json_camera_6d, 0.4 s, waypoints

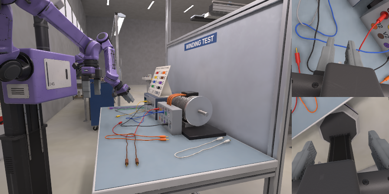R -251 -16 768, 1 99 14, -14 14 -98, 94. L -103 23 1116, 54 69 48, 77 -18 -61, 22. Base. Camera 351, -1 -99 -14
{"right": {"position": [-0.251, -0.016, 0.768], "rotation": [0.990, 0.013, -0.142, -0.143, 0.142, -0.980], "gripper": 0.094}, "left": {"position": [-0.103, 0.023, 1.116], "rotation": [0.340, -0.697, 0.632, 0.770, -0.178, -0.612], "gripper": 0.022}, "base": [0.000, 0.000, 0.000]}

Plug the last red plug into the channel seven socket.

{"right": {"position": [-0.251, -0.016, 0.768], "rotation": [0.990, 0.013, -0.142, -0.143, 0.143, -0.979], "gripper": 0.094}, "left": {"position": [-0.204, 0.020, 1.076], "rotation": [0.334, -0.609, 0.720, 0.921, 0.046, -0.387], "gripper": 0.022}, "base": [0.000, 0.000, 0.000]}
